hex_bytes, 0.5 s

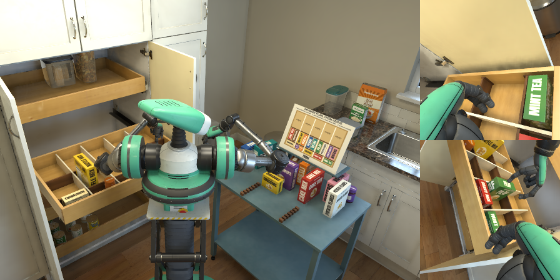R 53 1010 1670, 3 97 22, -99 0 13, 57, tips 15 10 124, 24 83 126, 6 83 125, -10 40 66, -22 39 60. L -264 1024 1739, 0 100 0, -13 0 -99, 61, tips 15 -9 125, 23 -85 126, 7 -85 126, -10 -40 66, -21 -39 59. Base. Camera 2153, 2 50 86, 100 -4 0

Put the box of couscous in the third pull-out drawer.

58476B8D087E54891A5BB8057EC80080080E8008008168008008008008008008007F58057FA8157F69D55CF800800800800800800800800800800800800800800800800800800
